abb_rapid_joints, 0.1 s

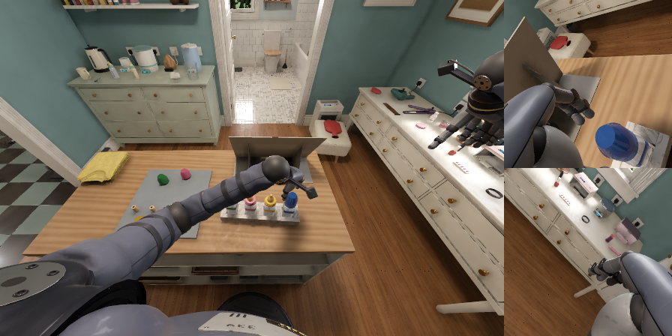R joints 103 56 -92 83 59 -100 85, 604 -453 405, 0 0 -100, 43 -90 0, 96, tips 15 -12 123, 21 106 124, 4 106 125, -13 107 122, -28 104 102. L joints 41 10 -54 104 23 -85 31, 506 -51 186, 0 0 -100, -86 51 0, 60, tips 16 -9 124, 24 -84 125, 6 -83 125, -10 -41 60, -22 -41 54. Torso joints 844. Base. Camera 128 15 705, 66 14 -74, 20 -98 0
T_ROB_R: MoveAbsJ [103.5,55.7,-91.6,82.7,58.6,-99.9,85.2], vmax, fine, tool0;
T_ROB_R: g_MoveTo 96.0;
T_ROB_R: Set_thumb [15.0,-12.0,123.1];
T_ROB_R: Set_index [21.1,105.7,124.2];
T_ROB_R: Set_middle [4.0,106.2,125.3];
T_ROB_R: Set_ring [-12.5,106.7,121.6];
T_ROB_R: Set_little [-28.2,104.4,102.2];
T_ROB_L: MoveAbsJ [41.0,10.4,-54.0,104.0,22.7,-85.2,30.8], vmax, fine, tool0;
T_ROB_L: g_MoveTo 59.9;
T_ROB_L: Set_thumb [16.1,-8.6,124.4];
T_ROB_L: Set_index [23.8,-83.6,125.4];
T_ROB_L: Set_middle [6.4,-83.3,125.0];
T_ROB_L: Set_ring [-9.7,-40.8,60.4];
T_ROB_L: Set_little [-22.0,-41.2,53.7];
Set_torso [844.5];
Set_base [0.0,0.0,0.0];

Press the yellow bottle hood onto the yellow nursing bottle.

T_ROB_R: MoveAbsJ [103.6,55.6,-91.6,82.8,58.6,-100.1,85.4], vmax, fine, tool0;
T_ROB_R: Set_thumb [14.9,-11.9,123.1];
T_ROB_L: MoveAbsJ [40.2,14.3,-50.0,109.8,21.0,-91.3,36.1], vmax, fine, tool0;
T_ROB_L: g_MoveTo 60.9;
T_ROB_L: Set_thumb [14.9,-8.8,124.4];
T_ROB_L: Set_index [23.7,-84.4,125.3];
T_ROB_L: Set_middle [6.3,-84.3,125.0];
T_ROB_L: Set_ring [-9.7,-40.8,65.4];
T_ROB_L: Set_little [-21.0,-39.2,58.7];
Set_base [0.0,0.2,0.0];
